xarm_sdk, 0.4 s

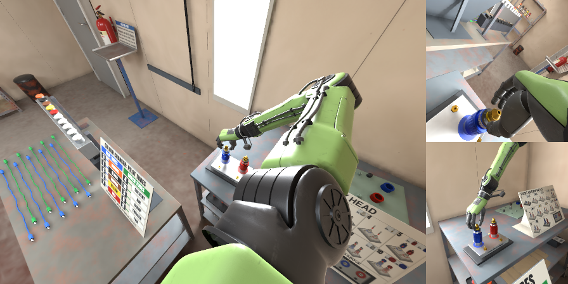R 362 -509 990, 6 -11 -99, 96 28 2, 32, tips 14 23 125, 24 70 126, 6 71 125, -10 41 66. Base. Head -52 50. Camera 97 -61 1644, 39 -51 -77, -79 -61 0
arm.set_servo_cartesian([362.3, -509.3, 989.5, 178.6, 6.9, 106.3])
arm.set_gripper_position(286)
arm.move_thumb(14.5, 23.2, 124.7)
arm.move_index(24.1, 70.3, 125.6)
arm.move_middle(6.4, 70.6, 125.4)
arm.move_ring(-10.0, 40.6, 65.7)
base.move(0.0, 0.0, 0.0)
head.move(-52.1, 50.0)

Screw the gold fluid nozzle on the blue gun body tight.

arm.set_servo_cartesian([362.6, -509.4, 989.3, 178.6, 6.8, 106.2])
arm.set_gripper_position(170)
arm.move_thumb(14.7, 30.4, 124.7)
arm.move_index(24.1, 63.0, 125.6)
arm.move_middle(6.4, 64.5, 125.4)
arm.move_ring(-10.0, 40.6, 65.4)
base.move(0.1, 0.0, 0.0)
